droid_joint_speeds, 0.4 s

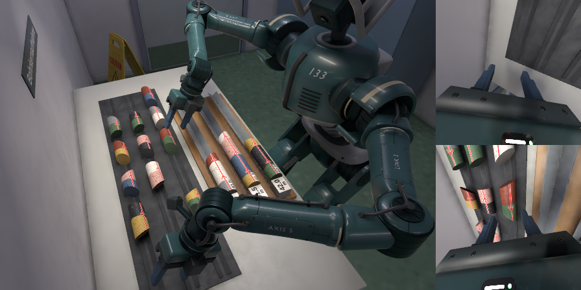R joints 102 49 -105 124 -114 73 163, 464 -166 89, 47 2 -88, -87 -13 -47, 52. L joints 94 53 -93 85 77 -66 -55, 620 322 115, 49 -1 -87, -87 -1 -49, 56. Torso joints 307. Base. Camera 623 591 732, -27 -66 -70, -92 39 -1

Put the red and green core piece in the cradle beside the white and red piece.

[-0.08, 0.09, 0.00, 0.03, -0.12, -0.02, 0.23, 0.53, 0.00, 0.00, 0.00, 0.00, 0.00, 0.00, 0.00, 0.49, 0.000, 0.000, 0.000, 0.000]
